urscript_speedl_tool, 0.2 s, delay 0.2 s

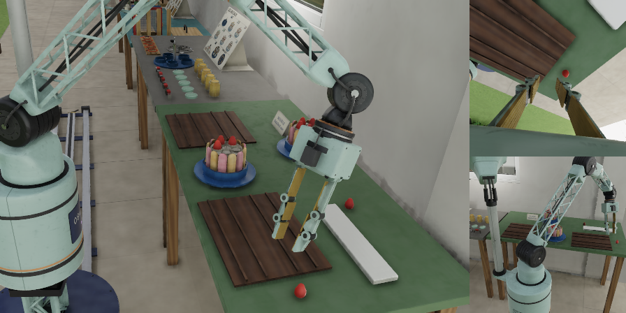R 170 628 812, -28 92 -27, 69 0 -72, 47. Base. Camera 743, 3 47 88, 100 -7 0

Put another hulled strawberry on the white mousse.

speedl(in_tool([-0.017, 0.094, 0.063, -0.05, -0.04, -0.17]), a=5)
rq_move(197)
set_base([0.000, 0.000, 0.00])
